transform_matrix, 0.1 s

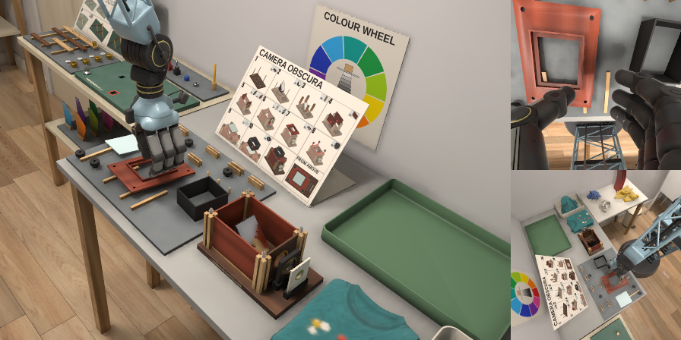R 593 21 105, 0 -5 -100, -6 -100 5, 52, tips 0 -41 176, 30 34 178, 0 34 178, -30 34 178. Camera 55 -749 768, 62 52 -59, 69 -72 10
matrix: 0.998 -0.062 0.003 0.593 -0.062 -0.997 -0.052 0.021 0.006 0.052 -0.999 0.105; gripper: 0.052; thumb: 0.000 -0.041 0.176; index: 0.030 0.034 0.178; middle: 0.000 0.034 0.178; ring: -0.030 0.034 0.178

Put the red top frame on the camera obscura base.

matrix: 0.993 -0.114 -0.008 0.592 -0.114 -0.992 -0.048 0.037 -0.003 0.049 -0.999 0.077; gripper: 0.041; thumb: 0.000 -0.030 0.174; index: 0.030 0.029 0.177; middle: 0.000 0.029 0.178; ring: -0.030 0.028 0.177
